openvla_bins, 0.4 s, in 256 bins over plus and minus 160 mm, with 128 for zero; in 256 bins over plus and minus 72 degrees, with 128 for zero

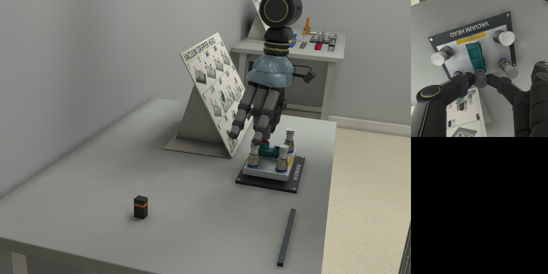R 150 -27 1142, -7 94 32, -58 22 -78, 17, tips 0 -19 175, 30 102 174, 0 20 177, -30 102 174. Base. Camera 488, 5 -93 -35

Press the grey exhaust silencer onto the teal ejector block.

127 135 131 128 128 128 3 128 128 128 128 128 128 128 128 128 128 128 128 128 128 128
